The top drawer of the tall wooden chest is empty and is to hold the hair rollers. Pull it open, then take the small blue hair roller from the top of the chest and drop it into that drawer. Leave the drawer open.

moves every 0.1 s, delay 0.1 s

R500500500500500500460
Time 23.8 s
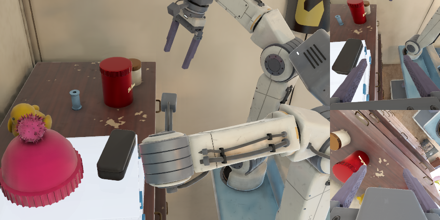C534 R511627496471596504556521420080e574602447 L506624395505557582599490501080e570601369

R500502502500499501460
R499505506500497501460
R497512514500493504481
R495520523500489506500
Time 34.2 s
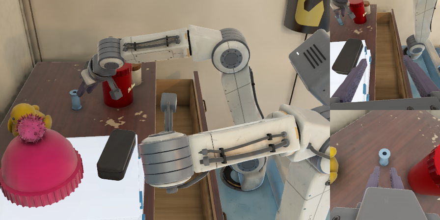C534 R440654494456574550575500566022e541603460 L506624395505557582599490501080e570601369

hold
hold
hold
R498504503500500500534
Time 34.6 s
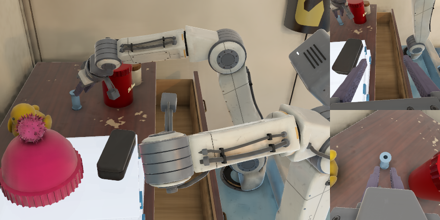C534 R439654494455574550575500567022e541603460 L506624395505557582599490501080e570601369

R495509506
R490518512
R485525517
R483529519
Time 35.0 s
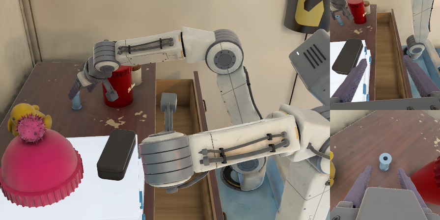C534 R437657497455574550575500566056e539604460 L506624395505557582599490501080e570601369

R483529519
R486525517
R488521514
R491515510
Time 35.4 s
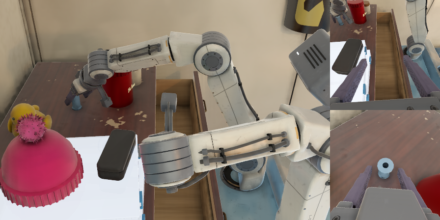C534 R431667503456574550575500566056e532606462 L506624395505557582599490501080e570601369

R494510506
R497505503
hold
hold
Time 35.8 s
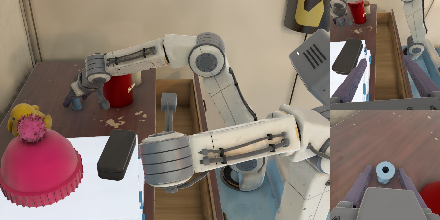C534 R430670505455574550575500566056e530607463 L506624395505557582599490501080e570601369

hold
hold
R500500500500500500460
R500499500500500500460
R500499500500500500460
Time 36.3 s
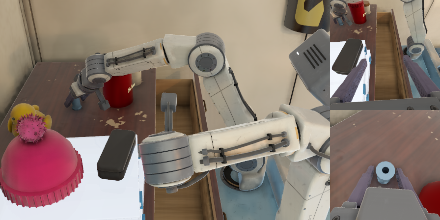C534 R430670505455574550575500567033e530607463 L506624395505557582599490501080e570601369

R500499500500500501490
R500498500500500501490
R500494501500501500490
R500488504501502499500
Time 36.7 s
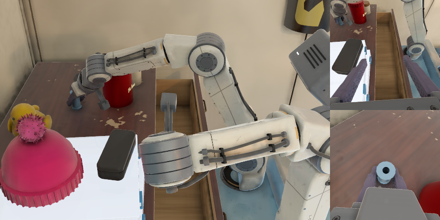C534 R430669505455574550575500567030e530607463 L506624395505557582599490501080e570601369

R500480509502503499500
R501473518503505497500
R502466529504509496500
R506462540505512494500
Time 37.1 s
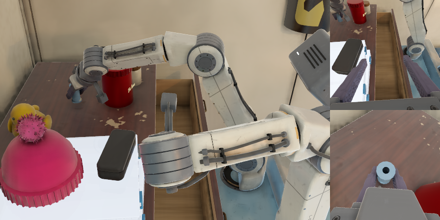C534 R430661509460574554578497562030e528608464 L506624395505557582599490501080e570601369

R512461550506516492500
R522462554506519490500
R531466554504521489500
R541470549503521488500
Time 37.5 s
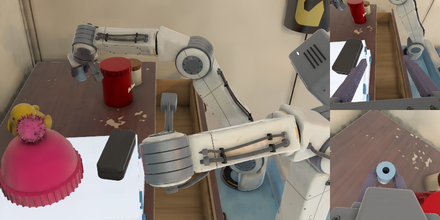C534 R436649526478573564588485546030e520613468 L506624395505557582599490501080e570601369

R551474542501521488500
R559477535500520488500
R565481528499519489500
R568486524498517491500
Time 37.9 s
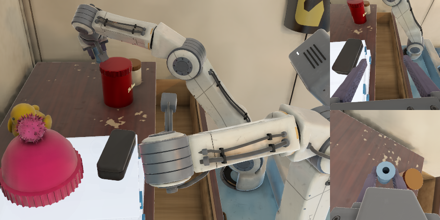C534 R450642537500574567593475528030e518615472 L506624395505557582599490501080e570601369

R570493523499514494500
R569501524500512498500
R567510526501509501500
R563519524501507505500
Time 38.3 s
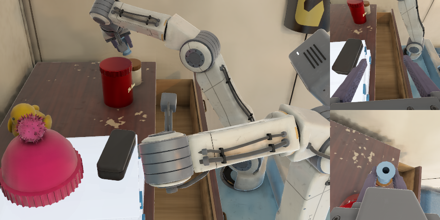C534 R475641546515574565595470513030e531608474 L506624395505557582599490501080e570601369

R561527522501506508500
R558534517501505511500
R556539511500505513500
R552544504500504514500
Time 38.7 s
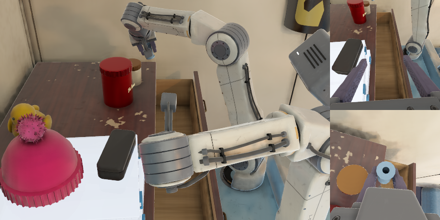C534 R494651552511575565598480506030e548602469 L506624395505557582599490501080e570601369

R548547498499504514500
R542546493499504513500
R534542491498504511500
R525534491498503509500
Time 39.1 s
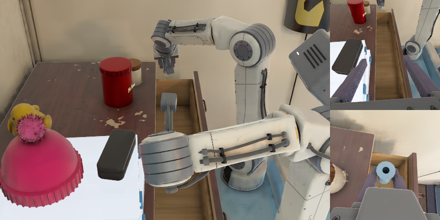C534 R507664552503576565600493503030e557601463 L506624395505557582599490501080e570601369

R516526493
R508517495
R503509497500500501500
R501503499
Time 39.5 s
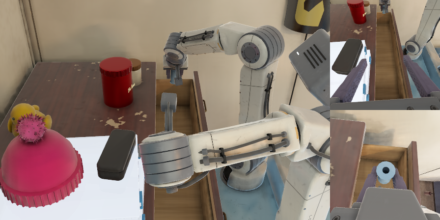C534 R512672549500577564600499501030e562600459 L506624395505557582599490501080e570601369

hold
hold
hold
R500505500
R500512500
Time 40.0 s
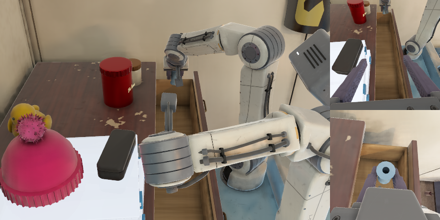C534 R513672549500577564600500501030e562600459 L506624395505557582599490501080e570601369

R500525500
R500537500
R500550500
R500560500
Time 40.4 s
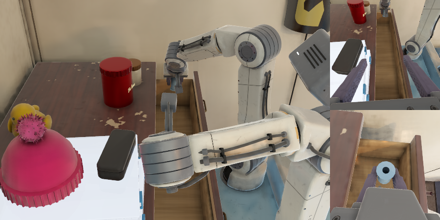C534 R513683550500577564600500501030e559601462 L506624395505557582599490501080e570601369

R500562500
R500561499
R500554498
R500547498
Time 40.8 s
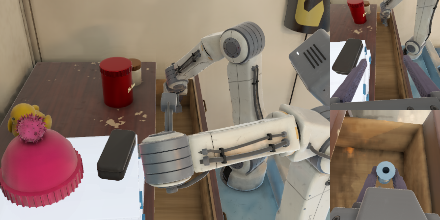C534 R513700550500577564600499501030e552602469 L506624395505557582599490501080e570601369

R500538499
R500531499
R500522500
R500514500
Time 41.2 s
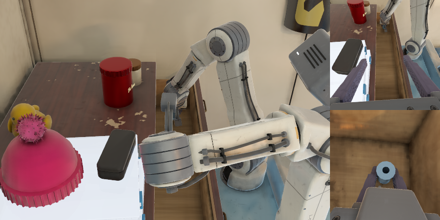C534 R513712549500577564600500501030e545604477 L506624395505557582599490501080e570601369

R500507500
hold
hold
R500500500
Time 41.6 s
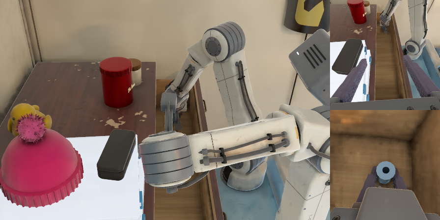C534 R513715549500577564600500501030e542605479 L506624395505557582599490501080e570601369

hold
hold
R500500500500500500520
hold
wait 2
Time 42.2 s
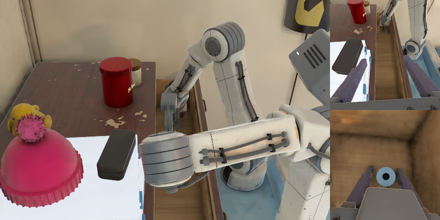C534 R513715549500577564600500501050e542606479 L506624395505557582599490501080e570601369

R500497500
R500493500
R500485500
R500476500
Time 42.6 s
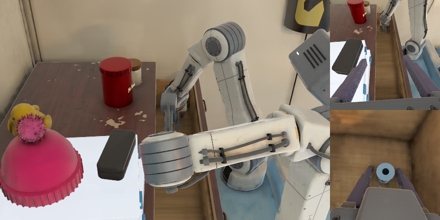C534 R512714549500577564600500501050e543605479 L506624395505557582599490501080e570601369

R500464500
R500452500
R500442500
R500436500
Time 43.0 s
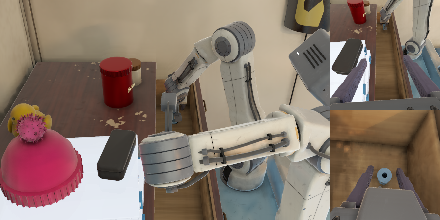C534 R513702550500577564600500501050e551602470 L506624395505557582599490501080e570601369

R500434499
R500433499
R500436499
R499443499
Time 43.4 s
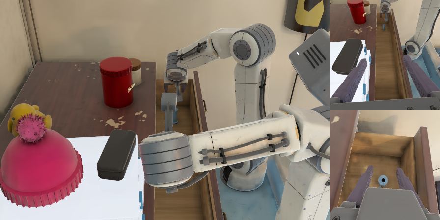C534 R513684550500577564600500501050e559601463 L506624395505557582599490501080e570601369

R500454499
R500467499
R500479500
hold
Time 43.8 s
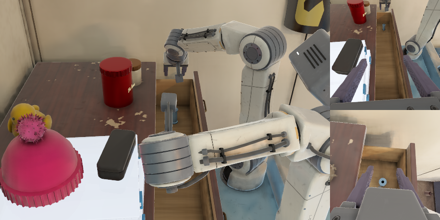C534 R513666549500577564600500501050e563600458 L506624395505557582599490501080e570601369

hold
hold
hold
hold
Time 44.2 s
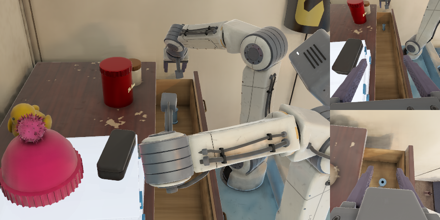C534 R512665549500577564600500501050e563600458 L506624395505557582599490501080e570601369

hold
hold
hold
hold
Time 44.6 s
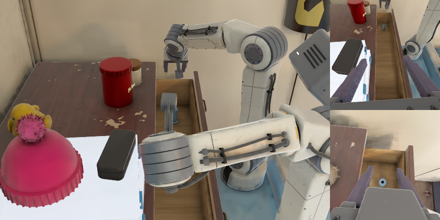C534 R512665549500577564600500501050e563600458 L506624395505557582599490501080e570601369

hold
hold
hold
hold
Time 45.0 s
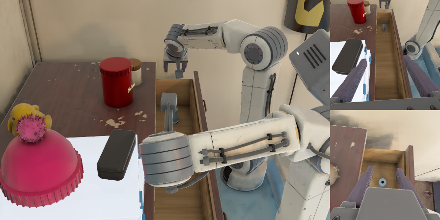C534 R512665549500577564600500501050e563600458 L506624395505557582599490501080e570601369

done
